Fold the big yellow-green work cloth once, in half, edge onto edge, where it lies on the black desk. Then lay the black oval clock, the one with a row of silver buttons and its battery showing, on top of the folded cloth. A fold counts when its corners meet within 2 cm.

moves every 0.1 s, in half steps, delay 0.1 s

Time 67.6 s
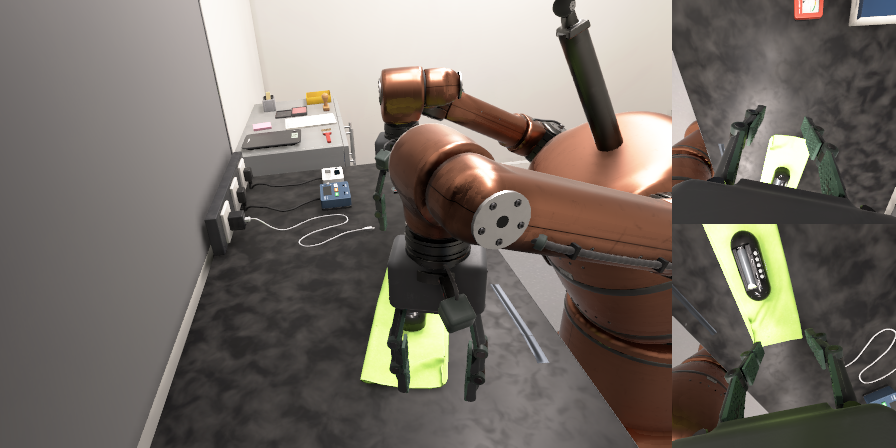C528 R524611454500600501403500524074e552569535 L520606345500600500403500525065e598573357

hold
hold
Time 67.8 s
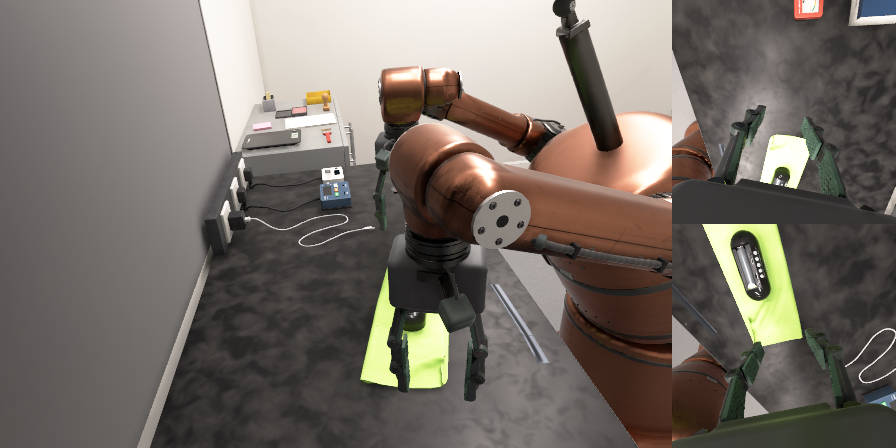C528 R524611454500600501403500525074e552569535 L520606345500600500403500525065e598573357

hold
hold
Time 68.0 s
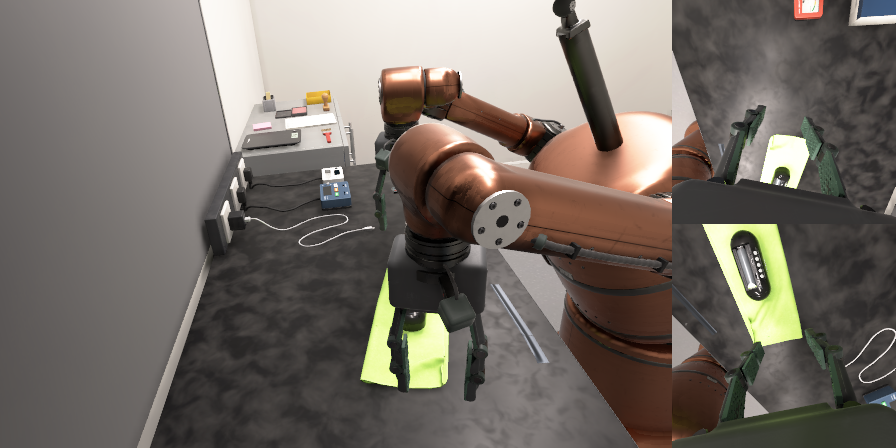C528 R524611454500600501403500525074e552569535 L520606345500600500403500525065e598573357

hold
hold
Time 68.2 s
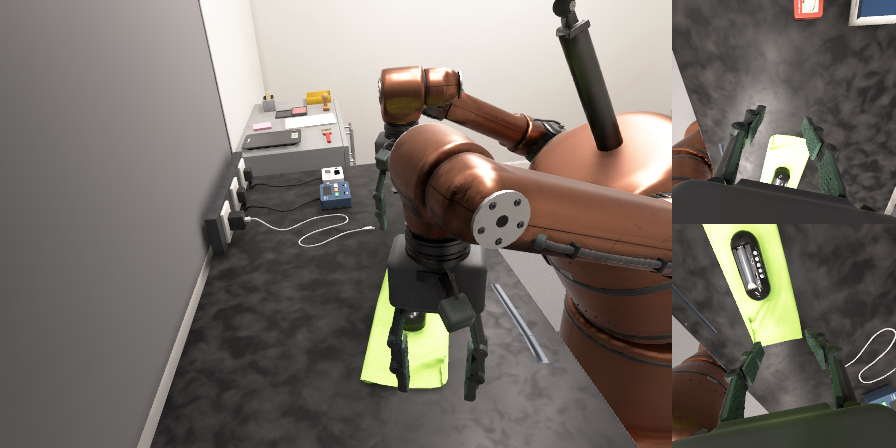C528 R524611454500600501403500525074e552569535 L520606345500600500403500525065e598573357

done
